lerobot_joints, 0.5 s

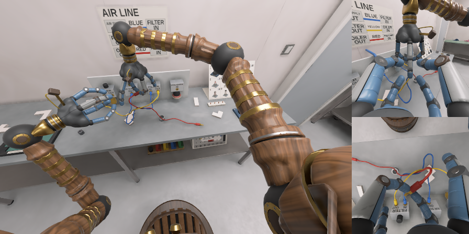R joints 9 103 -87 77 102 -96 29, 706 101 271, 0 0 -100, 76 65 0, 10, tips 0 -15 162, 116 0 177, 0 15 162, -116 0 176. L joints 30 18 1 137 81 -90 110, 596 230 323, 64 -77 -6, -52 -48 70, 54, tips 0 37 179, 37 0 179, 0 -37 179, -37 0 179. Torso joints 302. Base. Camera 116 -11 667, 68 -12 -73, -17 -99 0
{"right_j1.pos": 9.1, "right_j2.pos": 103.2, "right_j3.pos": -86.5, "right_j4.pos": 77.2, "right_j5.pos": 101.8, "right_j6.pos": -96.2, "right_j7.pos": 29.0, "right_grip.pos": 5, "right_thumb_x.pos": 0.0, "right_thumb_y.pos": -14.6, "right_thumb_z.pos": 162.4, "right_index_x.pos": 115.8, "right_index_y.pos": -0.1, "right_index_z.pos": 177.2, "right_middle_x.pos": 0.5, "right_middle_y.pos": 14.8, "right_middle_z.pos": 162.5, "right_ring_x.pos": -116.3, "right_ring_y.pos": -0.1, "right_ring_z.pos": 176.4, "left_j1.pos": 30.4, "left_j2.pos": 17.7, "left_j3.pos": 1.4, "left_j4.pos": 137.2, "left_j5.pos": 81.3, "left_j6.pos": -89.8, "left_j7.pos": 109.6, "left_grip.pos": 28, "left_thumb_x.pos": 0.0, "left_thumb_y.pos": 36.9, "left_thumb_z.pos": 178.7, "left_index_x.pos": 36.9, "left_index_y.pos": -0.1, "left_index_z.pos": 178.7, "left_middle_x.pos": 0.2, "left_middle_y.pos": -37.0, "left_middle_z.pos": 178.8, "left_ring_x.pos": -37.0, "left_ring_y.pos": 0.3, "left_ring_z.pos": 178.7, "t1.pos": 301.9, "forward.pos": 0.0, "left.pos": 0.0, "turn_left.pos": 0.0}

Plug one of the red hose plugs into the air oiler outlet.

{"right_j1.pos": 9.1, "right_j2.pos": 103.1, "right_j3.pos": -86.5, "right_j4.pos": 77.1, "right_j5.pos": 101.9, "right_j6.pos": -96.2, "right_j7.pos": 28.8, "right_grip.pos": 0, "right_thumb_x.pos": 0.0, "right_thumb_y.pos": 2.2, "right_thumb_z.pos": 148.4, "right_index_x.pos": 115.5, "right_index_y.pos": -0.1, "right_index_z.pos": 177.4, "right_middle_x.pos": 0.3, "right_middle_y.pos": -10.1, "right_middle_z.pos": 140.6, "right_ring_x.pos": -115.9, "right_ring_y.pos": -0.1, "right_ring_z.pos": 176.6, "left_j1.pos": 23.5, "left_j2.pos": 21.6, "left_j3.pos": -4.4, "left_j4.pos": 134.3, "left_j5.pos": 68.9, "left_j6.pos": -87.0, "left_j7.pos": 112.8, "left_grip.pos": 28, "left_thumb_x.pos": 0.0, "left_thumb_y.pos": 36.8, "left_thumb_z.pos": 178.7, "left_index_x.pos": 37.3, "left_index_y.pos": -0.1, "left_index_z.pos": 178.8, "left_middle_x.pos": 0.2, "left_middle_y.pos": -36.9, "left_middle_z.pos": 178.9, "left_ring_x.pos": -37.5, "left_ring_y.pos": 0.3, "left_ring_z.pos": 178.9, "t1.pos": 301.8, "forward.pos": 0.0, "left.pos": -0.1, "turn_left.pos": 0.0}
